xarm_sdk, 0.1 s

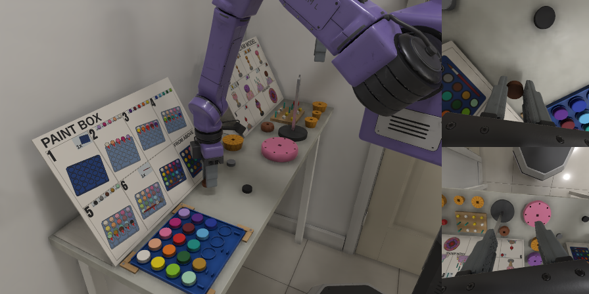R 385 -128 1089, 0 0 -100, -50 87 0, 60. L 440 284 826, 1 0 -100, -86 50 -1, 27. Base. Camera -70 778 1335, 60 -63 -50, -73 -69 0
right.set_servo_cartesian([384.7, -127.5, 1088.7, 179.8, 0.2, -150.1])
right.set_gripper_position(540)
left.set_servo_cartesian([440.1, 283.6, 826.4, -179.7, 0.1, -120.1])
left.set_gripper_position(241)
base.move(0.0, 0.0, 0.0)

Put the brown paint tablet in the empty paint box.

right.set_servo_cartesian([384.4, -127.1, 1088.9, 179.9, 0.2, -150.1])
left.set_servo_cartesian([405.8, 314.2, 840.0, -179.8, -0.1, -120.0])
left.set_gripper_position(199)
base.move(0.0, -0.1, 0.0)
